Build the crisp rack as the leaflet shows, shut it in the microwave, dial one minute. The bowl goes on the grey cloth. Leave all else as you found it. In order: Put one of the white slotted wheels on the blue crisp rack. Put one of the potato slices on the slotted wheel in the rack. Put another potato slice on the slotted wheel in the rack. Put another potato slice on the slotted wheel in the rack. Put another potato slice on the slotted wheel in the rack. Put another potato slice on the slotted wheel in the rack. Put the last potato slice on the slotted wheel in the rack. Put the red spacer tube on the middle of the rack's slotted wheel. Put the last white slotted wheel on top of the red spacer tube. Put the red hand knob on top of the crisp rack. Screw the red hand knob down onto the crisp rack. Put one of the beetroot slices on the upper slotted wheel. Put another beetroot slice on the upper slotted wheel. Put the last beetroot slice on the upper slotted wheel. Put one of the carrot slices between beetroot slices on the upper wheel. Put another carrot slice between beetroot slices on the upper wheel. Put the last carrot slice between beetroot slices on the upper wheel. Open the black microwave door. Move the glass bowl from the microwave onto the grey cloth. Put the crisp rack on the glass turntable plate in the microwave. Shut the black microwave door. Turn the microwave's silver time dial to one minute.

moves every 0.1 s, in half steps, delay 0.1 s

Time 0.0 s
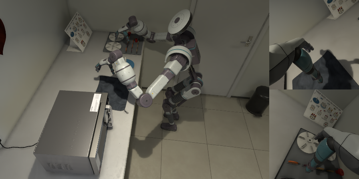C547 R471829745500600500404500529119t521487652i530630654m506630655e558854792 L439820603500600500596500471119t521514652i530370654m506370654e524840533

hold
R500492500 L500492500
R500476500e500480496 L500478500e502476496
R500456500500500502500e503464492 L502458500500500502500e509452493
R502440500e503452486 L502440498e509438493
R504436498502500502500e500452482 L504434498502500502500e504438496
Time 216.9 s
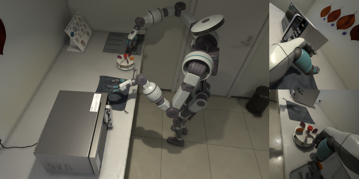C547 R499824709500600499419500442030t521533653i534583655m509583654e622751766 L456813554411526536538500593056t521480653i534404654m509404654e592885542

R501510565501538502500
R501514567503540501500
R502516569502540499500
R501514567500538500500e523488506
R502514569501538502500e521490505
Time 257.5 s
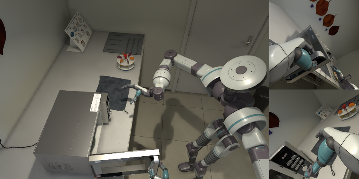C547 R488814521412530463461500592119t522474644i530642646m506642647e586796623 L535805383487508599599499514000t521454651i533430653m508437650e676784304

R501526388500498504500t500499500m500501500e457632402
R496522389499498506500e470634395
R490526391497498506500e481634386
R482522392497498506500e491630379
R478522391497498506500e502624370
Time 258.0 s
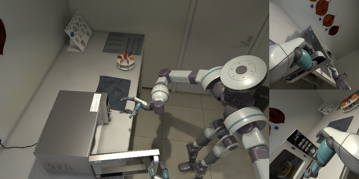C547 R486820490412527461459500591119t522473644i530643645m506643647e575835590 L535805383487508599599499514000t521454651i533430653m508437650e676784304

R472520395497498506500e504604372
R468520395497498506500
R461518398499498506500
R457518400499496506500e468512409
R446518407497496506500e468500417
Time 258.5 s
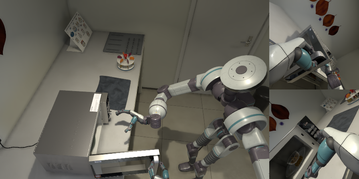C547 R476825463412523459458500591119t522473644i530643645m506643647e571851561 L535805383487508599599499514001t521454651i533430653m508437649e676784304

R434518411e467494419
R419516426500498504500e467486425
R409516441500498502500e466480433
R399512460e467474445
R392508474e466468451 Lt500484495m499508496
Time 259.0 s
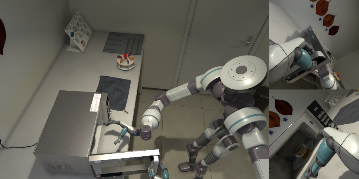C547 R455830445412521458457500590119t522473644i530643645m506643647e563848541 L535805383487508599599499514001t521454651i533430653m508437650e676784304

R386506489e466464459
R388506498e474472457
R393508506e484484452
R401506509
R421504509
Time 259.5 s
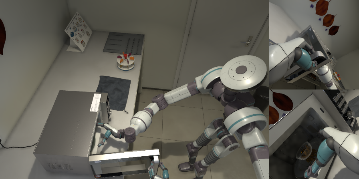C547 R430832444412521457457500590119t522473644i530643645m506643647e558842531 L535805383487508599599500514001t521455651i533430653m507437650e676784304

R443498507
R469498505
hold
hold
hold
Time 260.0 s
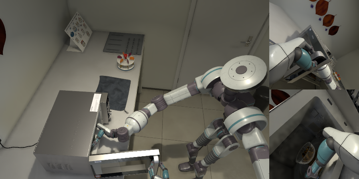C547 R420833445412521457456500590119t522473644i530643645m506643647e555838525 L535805383487508599599500514001t521455651i533430653m507437650e676784304

hold
Lm500508495
hold
R500498500
hold
R500498500
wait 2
R487500493
R469500485
R454500478e482468458
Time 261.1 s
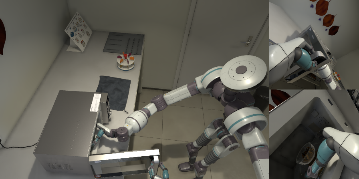C547 R418832444412521457456500590119t522473644i530643645m506643647e554836522 L535805383487508599599499514000t521455651i533430653m508437649e676784304

R448502473e479460448
R444502473e480456440 Lt499485495
R446502473e482454436
R456502478
R467498483
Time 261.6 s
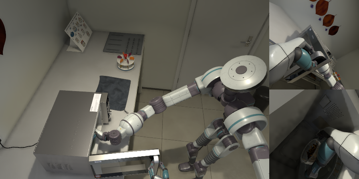C547 R404833438412520457456500590119t522473644i530643645m506643647e549826508 L535805383487508599599499513000t521455651i533430653m508437649e676784304

hold
R496500496
R500500502
hold
Rt500501501i500499501m500498501
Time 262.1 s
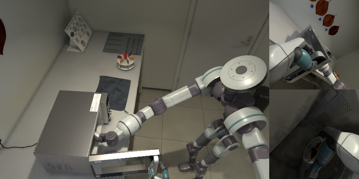C547 R401833436412521457456500590119t522473644i530643645m506643647e549823505 L535805383487508599599499513000t521455651i533430653m508437649e676784304

Rt500505503i500495503m500495503
Rm500495503
Ri500495503m500495503
Ri500496503m500495503
Rm500496503
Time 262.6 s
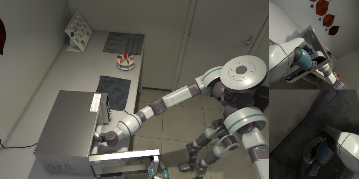C547 R401833436412521457456500590119t522478647i530637649m506638650e549823505 L535805383487508599599499513000t521455651i533430653m508437649e676784304

Rt500502502i500495503m500496503
Rt500503502i500494503m500495503
Rt500505503i500494503m500494502
Rt500505503i500499500m500494501
Rt500505502m500495500
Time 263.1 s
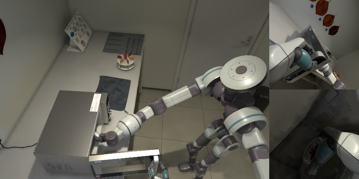C547 R401833437412521457456500590119t521482650i530631653m506630654e549823505 L535805383487508599599499513000t521455651i533430653m508437649e676784304

Rt500501500m500495500
Rm500495500
Rm500495500
Rt501505502m500495500
Rm500495500 Lm499509495
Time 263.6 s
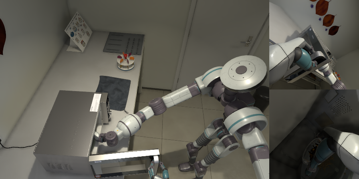C547 R401833436412521457456500590119t521477648i530632653m506623654e549823505 L535805383487508599599499513000t521455651i533430653m508437649e676784304

Rm500495500
Rm500495500
Rm500495500
Rt500510504i500497501m500499500
Rt500517507i500494502m500499500
Rt500521508i500491503m500497500
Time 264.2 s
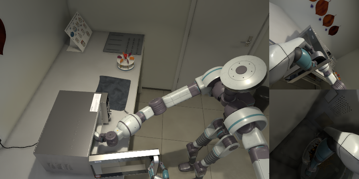C547 R401833436412521457456500590119t521478648i530631653m506617654e549823505 L535805383487508599599500514000t521455651i533430653m507437649e676784304

Rt500522507i500490503m500495500
Rt500518505
R502496500m500494500
R510486499t501513504
R524474500
